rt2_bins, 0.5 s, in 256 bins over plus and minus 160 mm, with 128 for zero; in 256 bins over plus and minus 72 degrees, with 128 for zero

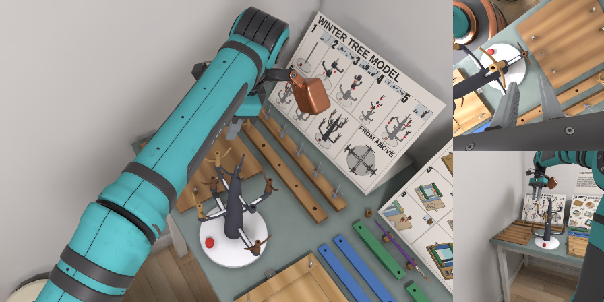R 539 -233 276, -5 21 -98, 99 17 -2, 26. Base. Camera 16 -215 925, 58 -1 -81, -2 -100 0

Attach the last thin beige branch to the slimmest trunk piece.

0 206 104 57 124 127 145 195 128 128 128
